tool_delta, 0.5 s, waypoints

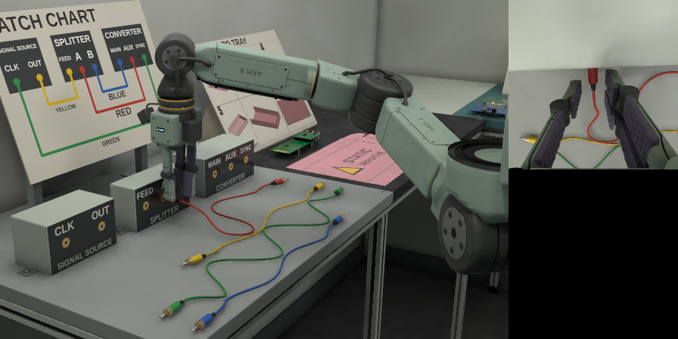R -142 419 1189, -3 100 2, 56 0 83, 28. Camera 489, 0 31 95, 100 0 0

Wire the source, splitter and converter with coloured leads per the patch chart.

R476514476497528539500
